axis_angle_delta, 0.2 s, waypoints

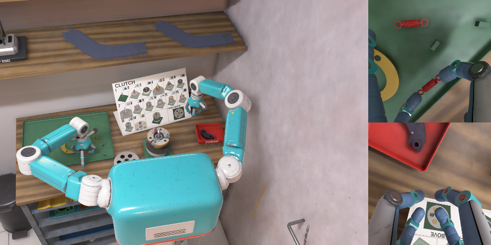R 576 -269 128, 0 1 -100, 34 94 1, 24, tips 0 -19 123, 19 0 123, 0 19 123, -19 0 123. L 454 331 36, -1 0 -100, -11 -99 0, 36, tips 0 25 111, 87 0 116, 0 -25 111, -86 0 116. Base. Camera -672 176 1555, 63 -20 -75, -21 -97 9

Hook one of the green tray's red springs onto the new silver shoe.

right position: 0.0 0.0 0.0; gripper: 2.5; thumb: 0.0 0.0 0.0; index: -0.1 0.0 0.0; middle: 0.0 0.0 0.0; ring: 0.0 0.0 0.0
left position: 0.0 -0.3 1.1; gripper: 2.1; thumb: 0.0 -0.2 -0.1; index: 0.0 0.0 0.0; middle: 0.0 0.3 -0.2; ring: 0.0 0.0 0.0
base: 0.0 0.0 0.0
